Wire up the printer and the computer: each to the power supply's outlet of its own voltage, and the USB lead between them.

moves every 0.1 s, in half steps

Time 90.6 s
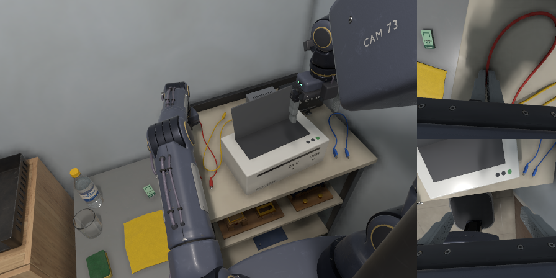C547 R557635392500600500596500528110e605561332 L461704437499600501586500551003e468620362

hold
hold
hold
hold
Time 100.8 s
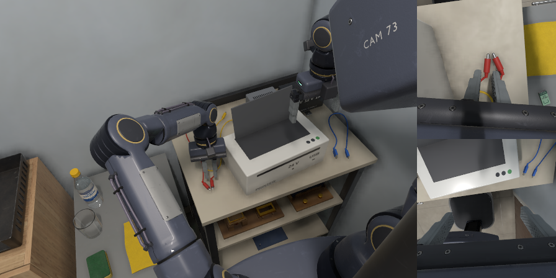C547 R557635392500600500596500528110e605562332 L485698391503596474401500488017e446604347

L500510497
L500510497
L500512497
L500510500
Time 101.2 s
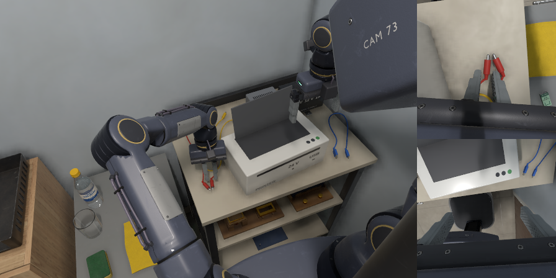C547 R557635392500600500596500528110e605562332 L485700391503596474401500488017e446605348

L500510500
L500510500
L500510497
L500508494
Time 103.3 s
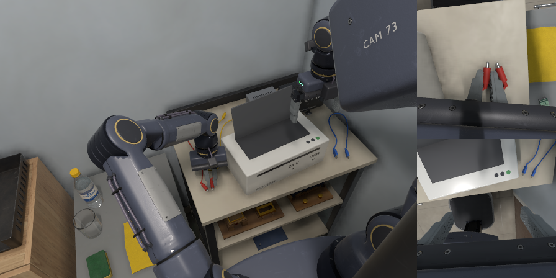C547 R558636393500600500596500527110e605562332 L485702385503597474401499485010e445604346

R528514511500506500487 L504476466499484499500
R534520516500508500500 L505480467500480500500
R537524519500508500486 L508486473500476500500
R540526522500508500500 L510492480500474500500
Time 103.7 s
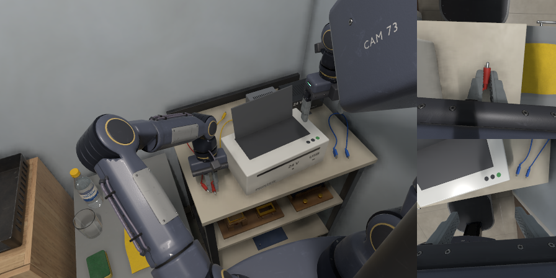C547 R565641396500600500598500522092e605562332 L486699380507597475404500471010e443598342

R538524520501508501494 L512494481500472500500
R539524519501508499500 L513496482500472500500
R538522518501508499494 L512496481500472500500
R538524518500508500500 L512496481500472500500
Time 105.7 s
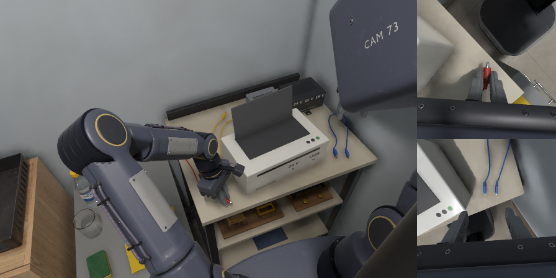C547 R593659412500600500600500502060e607566343 L496696367523597487451500413010e445586331

R500498497500500500495
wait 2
R499498499500500500505
L501500499500498500500
L504498498500492500500
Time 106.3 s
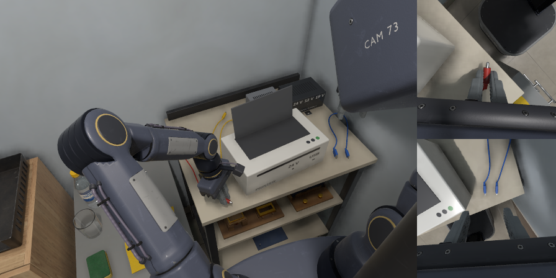C547 R593659412500600500600500502055e607566343 L496696367523597487451500413010e445586332

L508498497500488500500
L512498495500480500500
L515498495500474500500
L520496496501470499500
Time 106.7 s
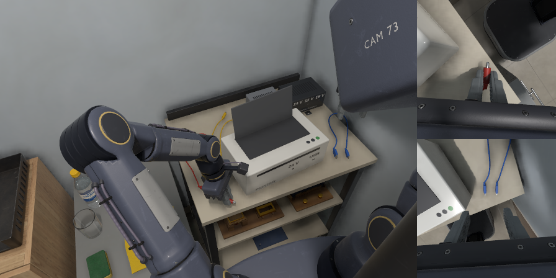C547 R593659412500600500600500502055e607566343 L499696367525596491466500406010e447584331

L521496497503470500500
L521498494500472500500
L521498494500472500500
L518496495500470500500
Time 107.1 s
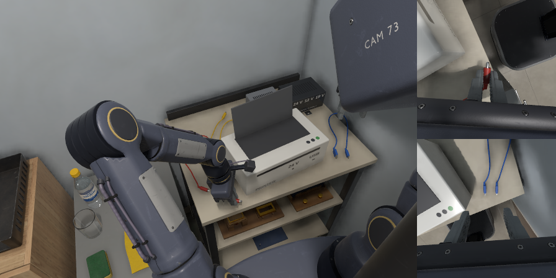C547 R593659412500600500600500502055e607566343 L503696366526597496486500401010e450581331

L518496495500470500500
L520496496500470500500
L520496496500472500500
L518496495500470500500
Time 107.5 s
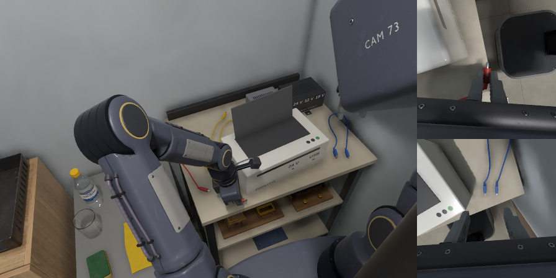C547 R593659412500600500600500502055e607566343 L507695366526597502507500400010e456578330

L519496493500470500500
L520496496500470500500
L520496499500470500500
L521498500500470500500
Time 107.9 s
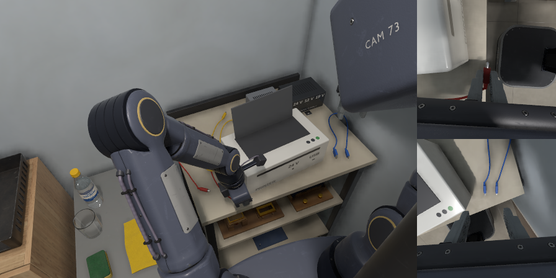C547 R593659412500600500600500502055e607566343 L511695365525597507529500404010e462574329

L523498501503472500500
L526496501501472501500
L526496501500470500500
L526496504500470500500
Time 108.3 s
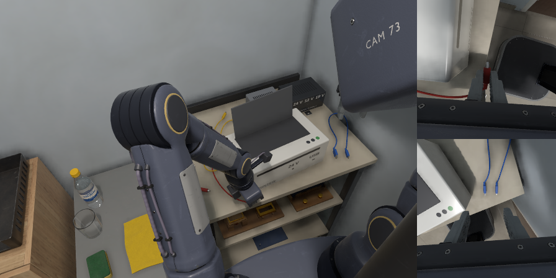C547 R593659412500600500600500502055e607566343 L516694366523597513548500412010e472571329

L526496504500470500500
L526496504500472500500
L526496504501470499500
L524498503501470499500
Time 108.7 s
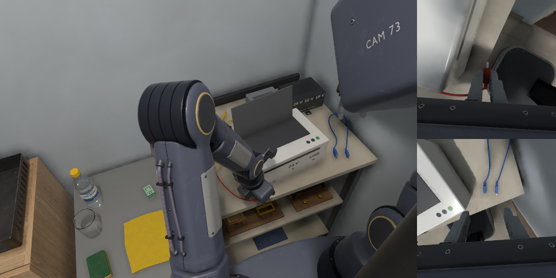C547 R593659412500600500600500502055e607566343 L521694368520596517565500424010e482569328

L523498501500470500500
L524496503500470500500
L524496503500472500500
L520498502500476500500
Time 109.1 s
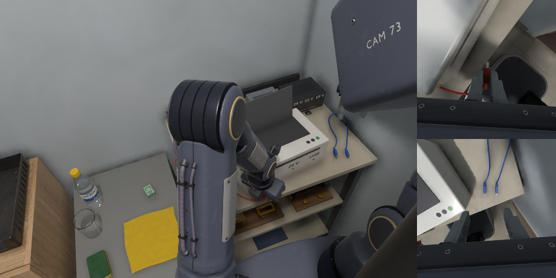C547 R593659412500600500600500502055e607566343 L526694368516597521580500439010e493568326

L513498501501484501500
L506498500501492501500
hold
hold
hold
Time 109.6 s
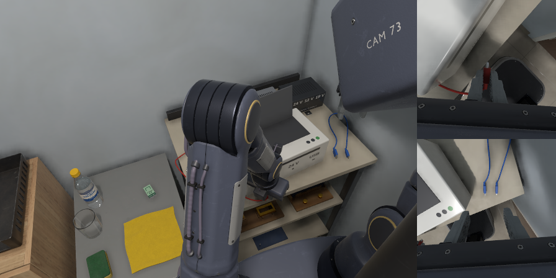C547 R593659412500600500600500502055e607566343 L528693369514596522583501444010e498568324

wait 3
L498500496
hold
hold
L499498499
hold
L499498499499498499500
L503498500499494499500
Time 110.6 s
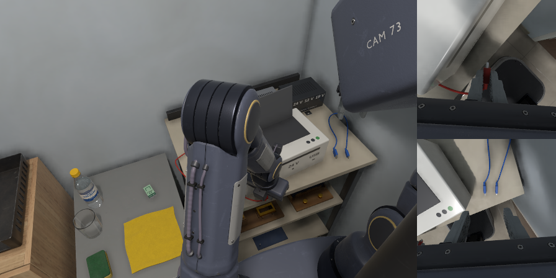C547 R593659412500600500600500502055e607566343 L528694369514597522583500444010e498568324

L510498504500488500500
L520500504501480501500
L526500507500474500500
L527500508501470499500
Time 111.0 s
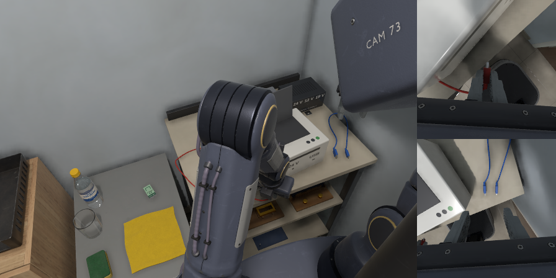C547 R593659412500600500600500502055e607566343 L531694370511597523589500455010e505569323

L526498510501468499500
L529498510500468500500
L530498508500468500500
L530500508500468500500
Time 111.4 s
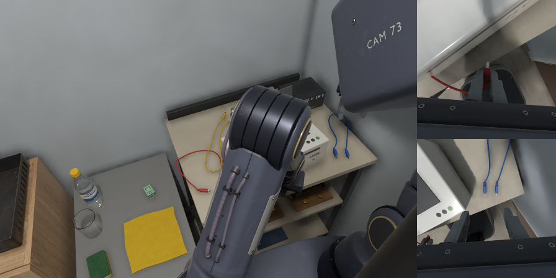C547 R593659412500600500600500502055e607566343 L537694372506597525597500476010e516570319

L527500508503468500500
L529500510503468500500
L529500510500468500500
L531502514500468500500
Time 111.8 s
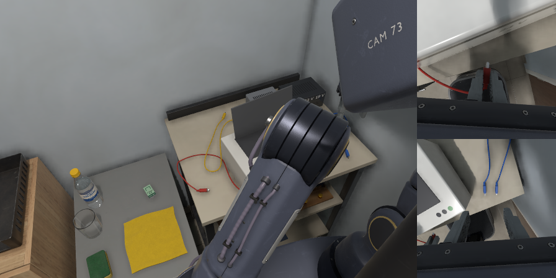C547 R593659412500600500600500502055e607566343 L543694374500596527600500500010e526574315

L529504515500470500500
L529506518500470500500
L529506518501468499500
L531506519501468499500
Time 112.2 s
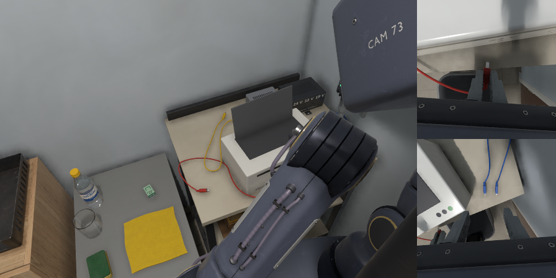C547 R593659412500600500600500502055e607566343 L550695378494596526598500522010e536580314

L532504518501470499500
L526504515500474500500
L519502509500480500500
L509500505500488500500
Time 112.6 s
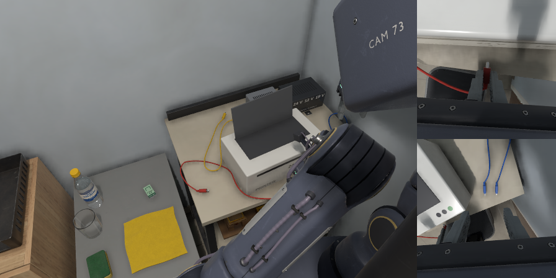C547 R593659412500600500600500502055e607566343 L555696381489596524592500539010e542586314

hold
L499500499
hold
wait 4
L499496499
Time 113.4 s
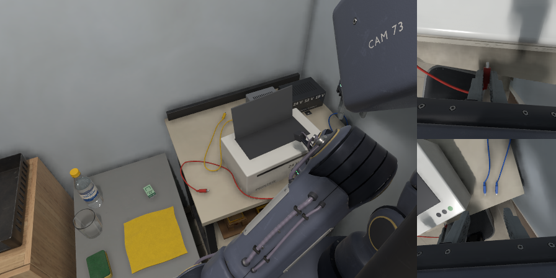C547 R593659412500600500600500502055e607566343 L556697382489596524591500541010e543586314

L496496502
L495494506
L493492507
L493492507
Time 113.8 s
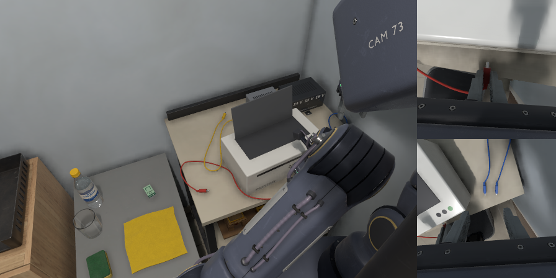C547 R593659412500600500600500502055e607566343 L555696383489596524591500541010e542586315

L492494506
L493496507
L493496507
L495498506
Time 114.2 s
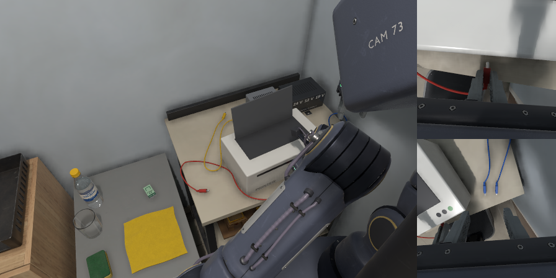C547 R593659412500600500600500502055e607566343 L554695385489596524591500541010e541586316

L496498504
hold
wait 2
L499498499
L497498500
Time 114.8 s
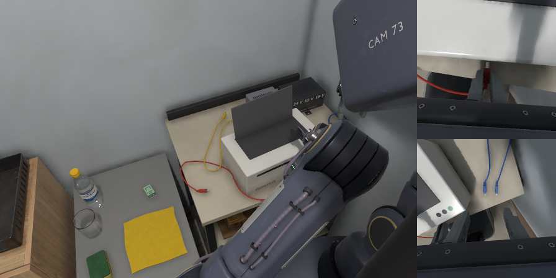C547 R593659412500600500600500502055e607566343 L553695386489596524591500541010e541586316

hold
L497498500
L497498500
L497498503
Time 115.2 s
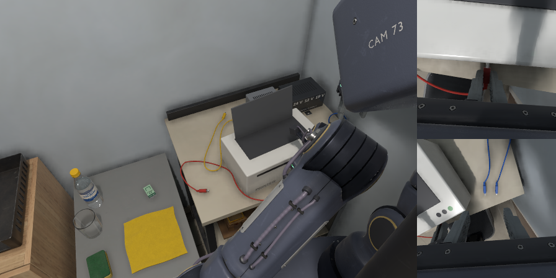C547 R593659412500600500600500502055e607566343 L553695386489596524591500541010e541586317

hold
L497500500500498500500
L497500500
L496498502
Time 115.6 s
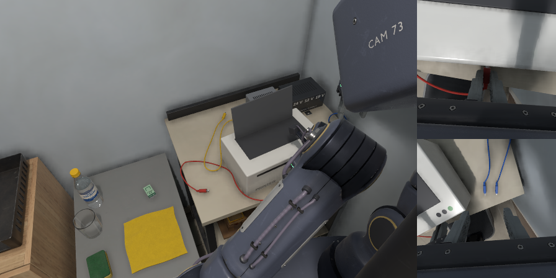C547 R593659412500600500600500502055e607566343 L553695387489596524591500542010e541586317

hold
L497498500
L496498502
L495498503
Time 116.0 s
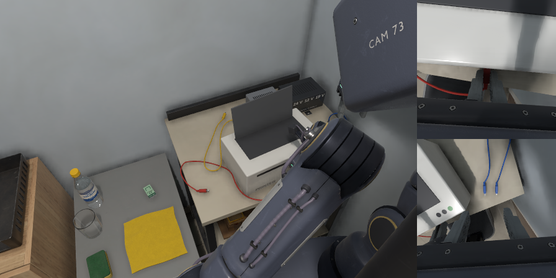C547 R593659412500600500600500502055e607566343 L553695388489597523591500542010e540586318

hold
L495498503
hold
L495498503
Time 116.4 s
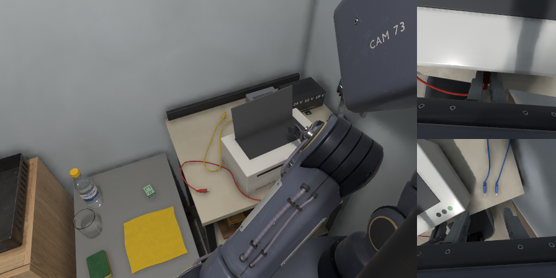C547 R593659412500600500600500502055e607566343 L553695388489597523591500542010e540586319

L495498503
L495498503
L495498506
hold
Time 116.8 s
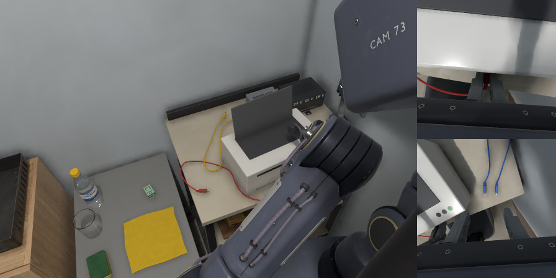C547 R593659412500600500600500502055e607566343 L552695388489597523591500542010e540586319

L493498507
hold
L493498507
hold
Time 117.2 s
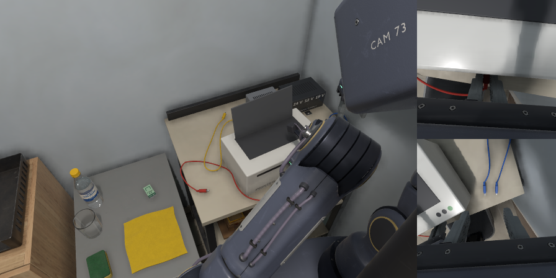C547 R593659412500600500600500502055e607566343 L552695389489597523591500542010e540587319

hold
hold
hold
L495498506
L493498507
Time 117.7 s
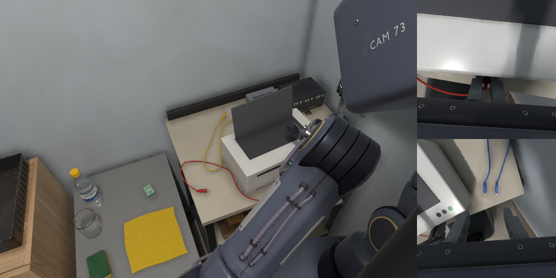C547 R593659412500600500600500502055e607566343 L552695389489597523591500542010e540587320

hold
hold
L495498506
L493498507
hold
L492498509
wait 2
L493498507
L495498506
L495498503
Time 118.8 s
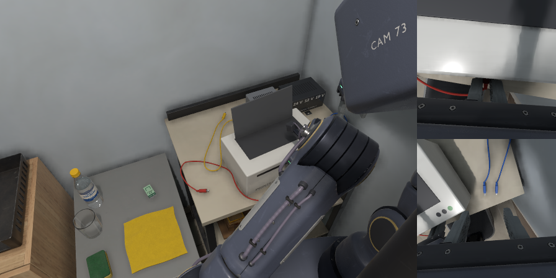C547 R593659412500600500600500502055e607566343 L552695389489597522591500542010e539587320

L496498502
L497498500
L497498497
L498498496
